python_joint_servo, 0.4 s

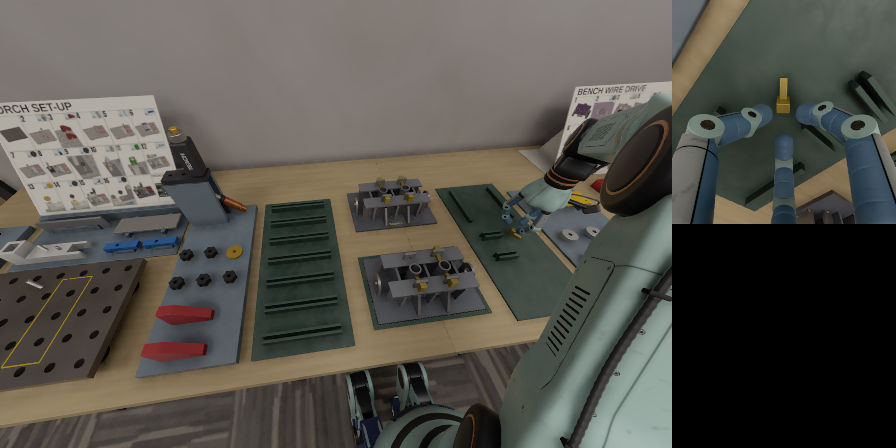R joints 43 26 82 9 64 -150, 395 -371 48, 0 0 -100, -24 97 0, 26, tips 0 -21 147, 19 11 147, -18 10 147. Torso joints 146. Base. Camera 60 199 536, 64 -9 -77, -14 -99 0
arm.servo_j([0.758, 0.457, 1.434, 0.153, 1.112, -2.625])
arm.gripper.move(0.026)
arm.move_thumb(0.000, -0.021, 0.147)
arm.move_index(0.019, 0.011, 0.147)
arm.move_middle(-0.018, 0.010, 0.147)
torso.move(0.146)
base.move(0.000, 0.000, 0.000)

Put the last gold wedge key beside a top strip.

arm.servo_j([0.755, 0.465, 1.453, 0.159, 1.076, -2.607])
arm.move_thumb(0.000, -0.020, 0.146)
arm.move_index(0.018, 0.010, 0.146)
arm.move_middle(-0.018, 0.011, 0.146)
